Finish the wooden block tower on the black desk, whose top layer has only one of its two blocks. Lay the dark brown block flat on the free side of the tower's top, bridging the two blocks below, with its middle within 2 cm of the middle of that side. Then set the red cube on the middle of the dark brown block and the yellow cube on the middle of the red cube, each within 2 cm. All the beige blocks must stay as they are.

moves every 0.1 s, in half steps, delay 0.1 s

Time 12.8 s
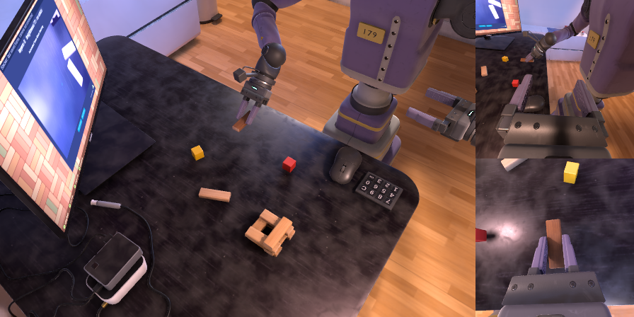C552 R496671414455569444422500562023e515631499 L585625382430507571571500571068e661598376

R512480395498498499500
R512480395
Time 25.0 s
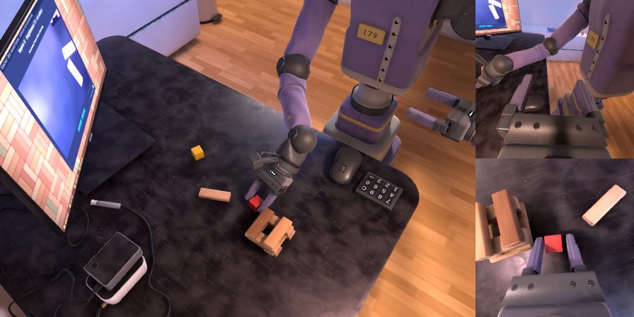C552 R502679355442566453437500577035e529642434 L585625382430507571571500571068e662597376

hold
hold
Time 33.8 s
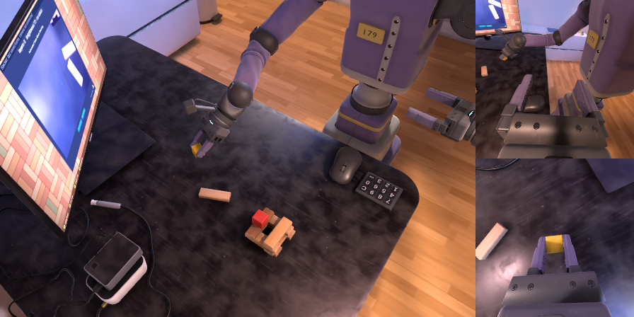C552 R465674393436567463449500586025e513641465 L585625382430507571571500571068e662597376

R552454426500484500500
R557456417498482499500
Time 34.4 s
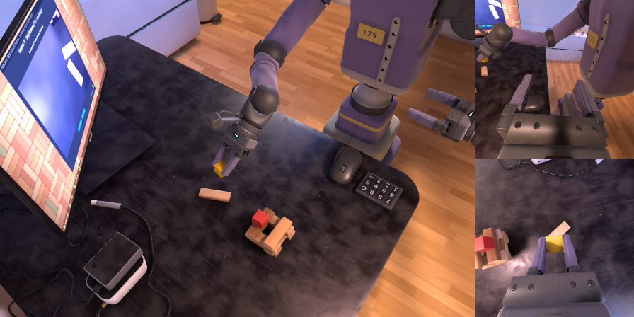C552 R484660365445568451433499574025e515639446 L585625382430507571571500571068e662597376

R560472416498480499500
R558474420498482499500
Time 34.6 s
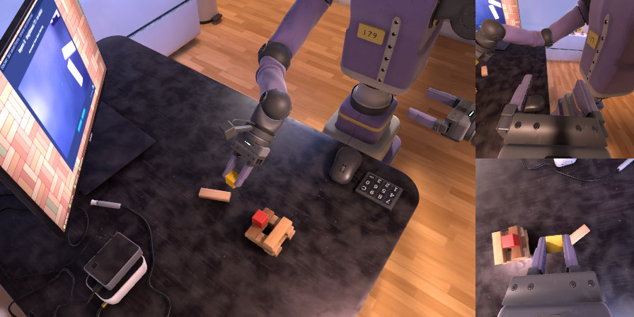C552 R491657356449568447427500569025e518636438 L585625382430507571571500571068e662597376

R552480430497484501500
R542486444499488502500
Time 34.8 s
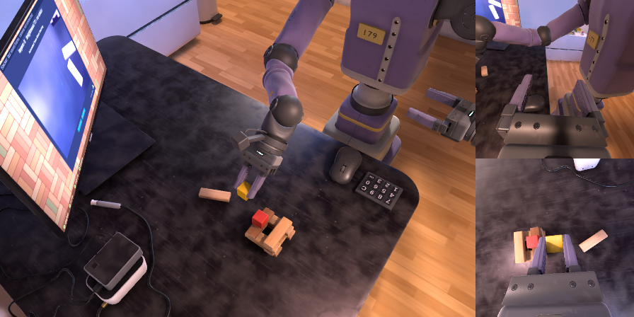C552 R498654346453568443423500564025e521633431 L585625382430507571571500571068e662597376

R531494461500494500500
R518502477498498499500
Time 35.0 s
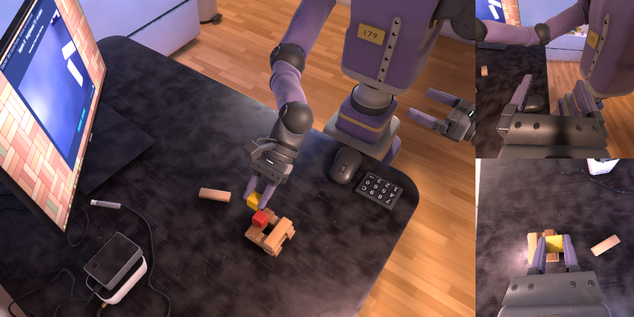C552 R502653340455567442421499561025e524629425 L585625382430507571571500571068e662597376

R507504492498498499500
hold
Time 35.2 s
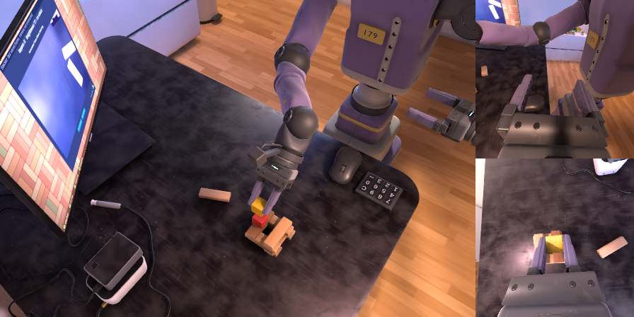C552 R504654338455567441420500560025e527627422 L585625382430507571571500571068e662597376

R500498504
hold
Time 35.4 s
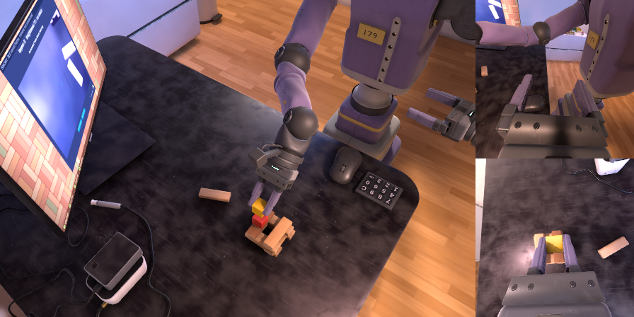C552 R504654338456567441420500560025e527627422 L585625382430507571571500571068e662597376

R500500504
R500508504
R500516504
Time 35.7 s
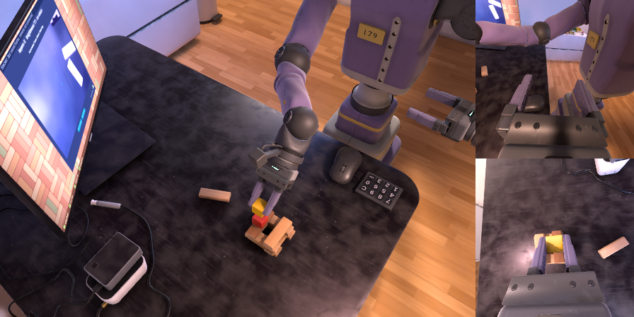C552 R504654338456567441420500560025e527627422 L585625382430507571571500571068e662597376

R500516504
R500514504
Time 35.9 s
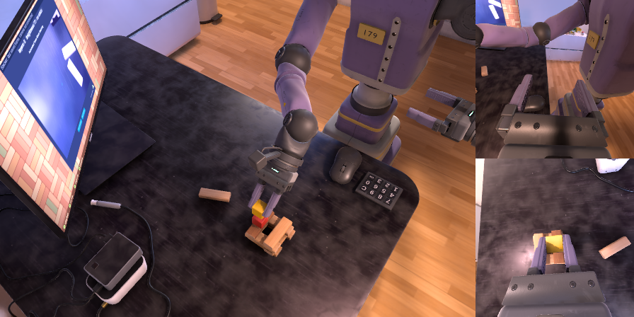C552 R504656338455567441420500560025e527628422 L585625382430507571571500571068e662597376

R502512505
R502510505
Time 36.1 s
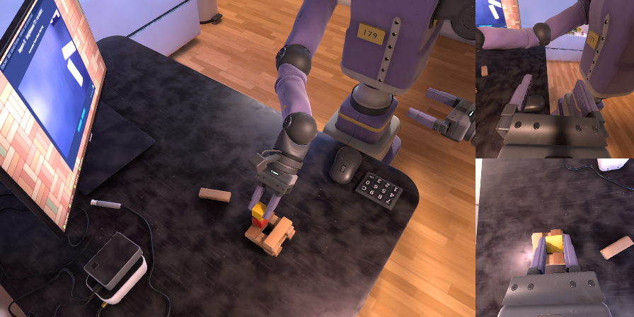C552 R504658338455567441420500560025e528628422 L585625382430507571571500571068e662597376

R500506504
R498504506
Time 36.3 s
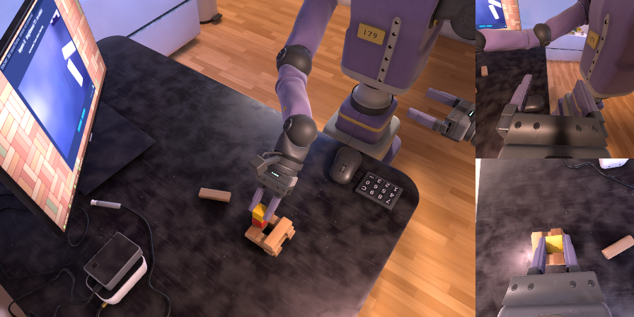C552 R504659338456567441420500560025e528629423 L585625382430507571571500571068e662597376

hold
R500498504
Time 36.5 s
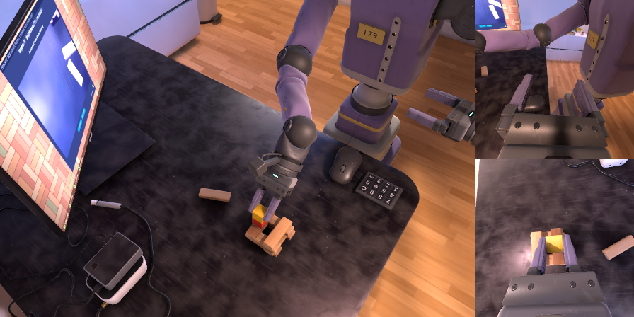C552 R504660338455567441420500560025e528629423 L585625382430507571571500571068e662597376

hold
hold
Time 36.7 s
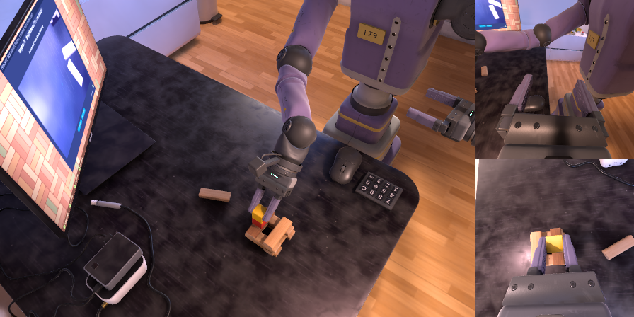C552 R504660338455567441420500560025e528629423 L585625382430507571571500571068e662597376

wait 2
R501498507
hold
